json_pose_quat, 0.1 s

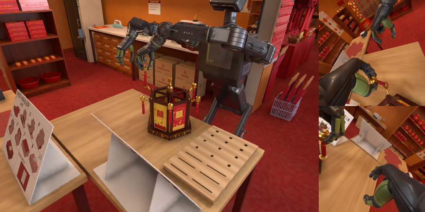R 462 -397 265, 1 1 -100, 100 -1 1, 53, tips 15 13 124, 24 80 125, 6 81 125, -10 41 66, -22 39 60. L 498 -199 283, 0 -3 -100, -50 87 -3, 15, tips 15 -31 124, 24 -60 125, 6 -62 125, -10 -43 56, -22 -42 51. Base. Camera 1169 531 626, -63 -59 -50, -68 73 0
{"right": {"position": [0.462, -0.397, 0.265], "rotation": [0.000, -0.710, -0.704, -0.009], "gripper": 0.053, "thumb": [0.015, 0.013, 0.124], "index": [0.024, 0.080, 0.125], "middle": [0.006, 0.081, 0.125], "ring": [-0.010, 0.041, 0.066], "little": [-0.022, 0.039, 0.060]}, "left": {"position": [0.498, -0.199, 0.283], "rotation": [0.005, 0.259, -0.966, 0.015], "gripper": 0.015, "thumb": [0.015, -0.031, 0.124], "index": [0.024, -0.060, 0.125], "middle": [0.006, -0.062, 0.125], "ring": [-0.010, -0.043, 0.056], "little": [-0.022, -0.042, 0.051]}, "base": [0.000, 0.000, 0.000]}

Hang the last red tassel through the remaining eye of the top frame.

{"right": {"index": [0.024, 0.081, 0.125], "little": [-0.021, 0.039, 0.059]}, "left": {"position": [0.497, -0.199, 0.283], "rotation": [0.007, 0.259, -0.966, 0.007], "gripper": 0.000, "thumb": [0.016, -0.043, 0.121], "index": [0.023, -0.053, 0.123], "middle": [0.006, -0.054, 0.122], "ring": [-0.010, -0.044, 0.055], "little": [-0.021, -0.042, 0.051]}}
